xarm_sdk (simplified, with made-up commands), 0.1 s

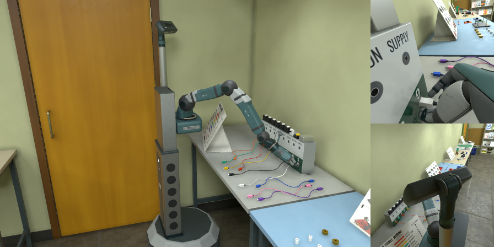R 563 -528 56, 72 -1 -69, -10 -99 -9, 15, tips 15 26 124, 15 67 126, 7 43 72. Base. Camera -444 -1901 812, 24 93 -30, 97 -26 -3
arm.set_servo_cartesian([562.5, -528.0, 56.1, -172.3, -46.0, -11.3])
arm.set_gripper_position(131)
arm.move_thumb(14.6, 25.5, 123.8)
arm.move_index(14.9, 67.4, 125.7)
arm.move_middle(6.5, 43.2, 72.4)
base.move(0.0, 0.0, 0.0)

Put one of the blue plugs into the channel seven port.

arm.set_servo_cartesian([557.4, -526.7, 59.0, -172.3, -46.0, -11.3])
arm.set_gripper_position(167)
arm.move_thumb(14.6, 20.5, 124.8)
arm.move_index(14.9, 72.4, 125.7)
arm.move_middle(6.7, 43.5, 73.5)
